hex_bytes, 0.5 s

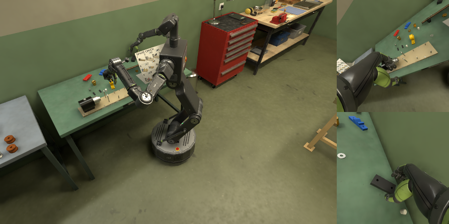R -384 1066 1990, -2 100 -6, -99 -1 11, 59, tips 15 10 125, 21 84 125, 4 84 125, -12 85 122, -27 83 111. L -395 821 1127, -1 100 -1, 75 0 -66, 26, tips 15 -26 124, 23 -68 126, 6 -68 125, -10 -40 66, -21 -39 60. Base. Camera 1980, 0 71 71, 100 0 0

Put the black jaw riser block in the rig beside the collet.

85586CA378178047D461F8008008008008008008008008008008008008008008007FA7FB804800800800B92800800800800800800800800800800800800800800800800800800
